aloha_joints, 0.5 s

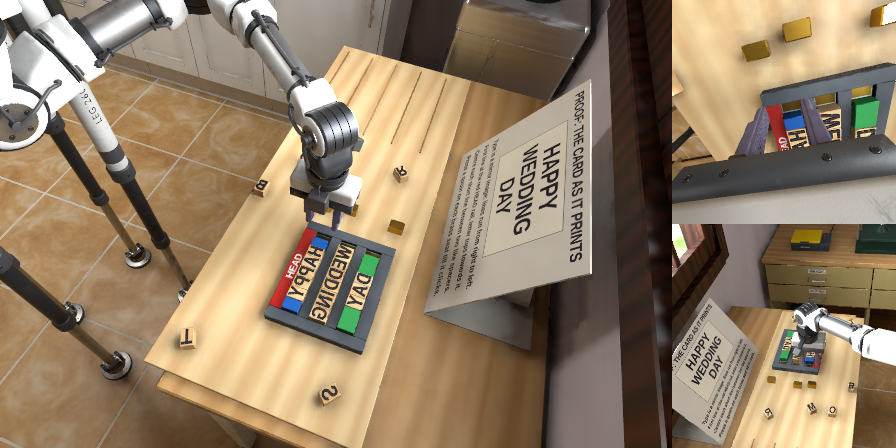R joints -85 103 98 107 -101 -79 -126, 650 254 68, -1 0 -100, 96 27 -1, 40. Torso joints 615. Base. Camera 897 -122 710, -28 49 -82, 81 58 7
[-1.478, 1.806, 1.703, 1.873, -1.762, -1.384, -2.207, 0.36, 0.615, 0.000, 0.000, 0.000]

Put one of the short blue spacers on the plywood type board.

[-1.407, 1.775, 1.731, 1.874, -1.724, -1.363, -2.281, 0.36, 0.615, 0.000, 0.000, 0.000]
